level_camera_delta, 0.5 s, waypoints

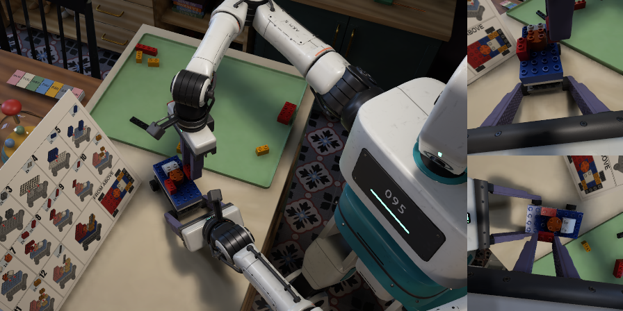R -40 985 675, 0 100 0, -50 0 87, 31. L -48 1091 627, -39 64 66, 86 0 51, 89. Base. Camera 1110, 4 81 59, 100 -5 0

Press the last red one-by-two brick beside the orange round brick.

R501511500500500500469 L500500500500500500490 B500500500
